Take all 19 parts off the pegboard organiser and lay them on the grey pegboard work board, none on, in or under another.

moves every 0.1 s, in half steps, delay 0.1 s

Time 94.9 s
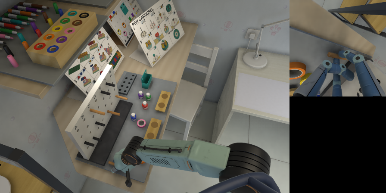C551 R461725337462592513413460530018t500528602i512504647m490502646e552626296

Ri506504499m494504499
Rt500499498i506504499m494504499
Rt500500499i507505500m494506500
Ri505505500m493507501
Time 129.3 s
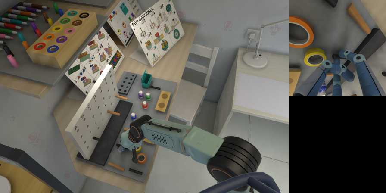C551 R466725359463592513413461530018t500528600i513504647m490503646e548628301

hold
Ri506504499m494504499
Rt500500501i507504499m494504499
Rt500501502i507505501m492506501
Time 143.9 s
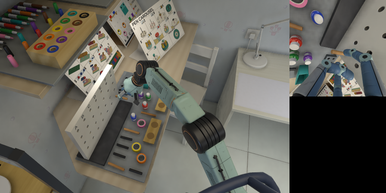C551 R465704418453587517418450529037t500528603i523513647m477513647e536646332

R493516501
hold
hold
hold
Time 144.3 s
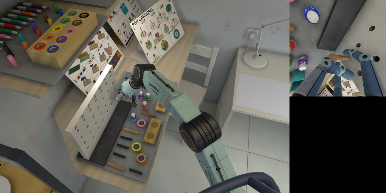C551 R462708419453586517418450528037t500528602i523513647m477513647e535647333

Ri494497501m506497501
Ri493496500m507497501
Ri492496500m507496501
Ri491495498m509495499
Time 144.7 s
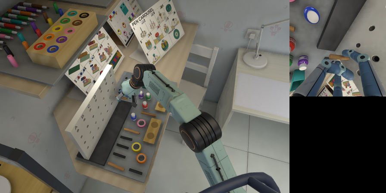C551 R463708419453586517418450528031t500528602i518510647m481511648e535647333

Ri490495497m510494497
Ri490494497m510494496
Ri490495497m511494496
Ri489495496m511495495
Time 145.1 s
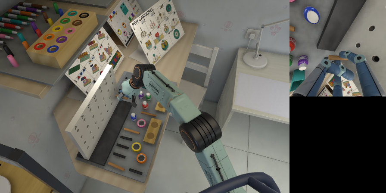C551 R462708419453586517418450528020t500528603i512505647m488506647e535647333

hold
Ri488497495
hold
Rt500500498
Rt500500497
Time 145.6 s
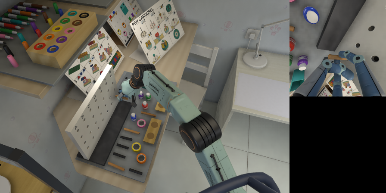C551 R462708419453586517418450528019t500528603i512505647m488505647e535647333

R499496502
R502494501
R515494495
R532496490
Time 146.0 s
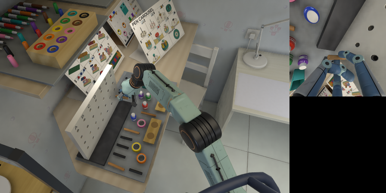C551 R463707419453586517418450528018t500528600i511503647m488504647e535647333

R551500487
R566502488
R579506507499500497500
R592510529498500495500
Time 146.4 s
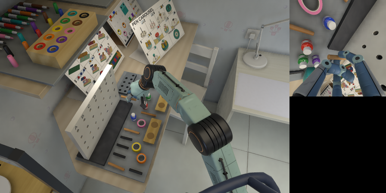C551 R475707416453586517418449528018t500528600i511503647m488503647e540642328

R595514544498500495500
R595514548498500495500
R593514554498500495500
R588516560499500493500
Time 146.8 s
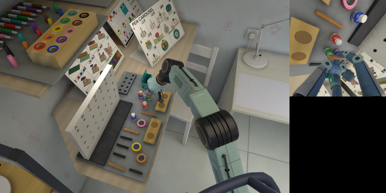C551 R496710425455588516417453529018t500528600i511503647m488503647e546641332

R580518568499500493500
R574518576499500493500
R565518583499500493500
R556522584499500493500
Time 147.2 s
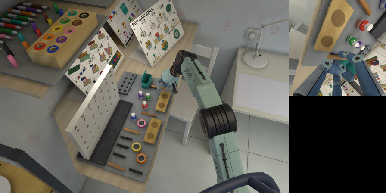C551 R514713440460590514415457530018t500528600i511503647m488503647e551649344

R542536567
R525548543499502497500
R509542519
R502534505
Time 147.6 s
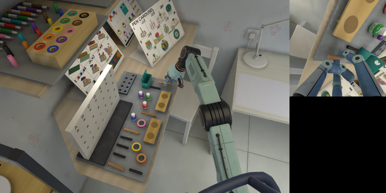C551 R522722453463592512413461531018t500528600i511503647m488503647e555663358

R500518500
hold
hold
Ri506504500m494504500
Rt500500501m494504499
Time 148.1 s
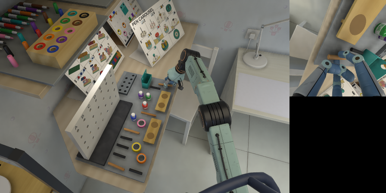C551 R522725453463592513413461531018t500528600i511503647m488503647e555664359

Rt500500502i506504500
Rt500500502i506504499m494504499
Ri506505500m493506501
Rt500500498i507506500
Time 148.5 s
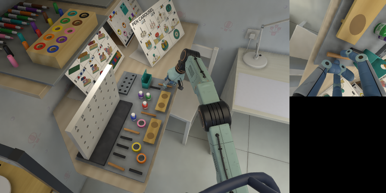C551 R522725453463592513413461531027t500528601i517507646m482507645e555664359

Rm497504501
hold
Ri501501500
Rm500501500
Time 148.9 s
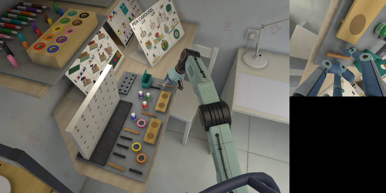C551 R522725453463592513413461531038t500528599i523513646m477512646e555664359

Rt500500501
hold
R500498500t500500502
R505484498t500500502
R513464495
R521442487
R524428479501498498500
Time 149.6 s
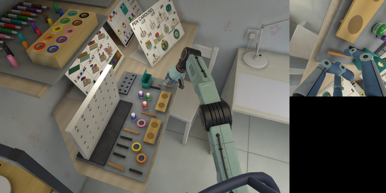C551 R524721452463592513413460531038t500528602i523513646m477513646e556663358

R524422469499498497500
R525418461497500497500
R527418457497500497500
R524418458499500497500
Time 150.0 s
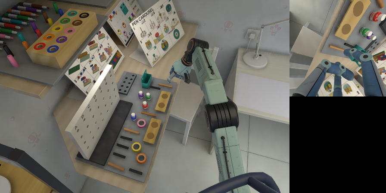C551 R529704446464592513413462530038t500528602i523513646m477513646e558655352

R523420460499500497500
R522428463498500495500
R516446472
R510464480
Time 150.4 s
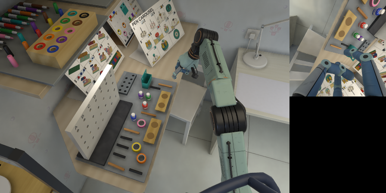C551 R534686436467593512412464531038t500528602i523513646m477513646e559647344

R506482490
hold
hold
hold
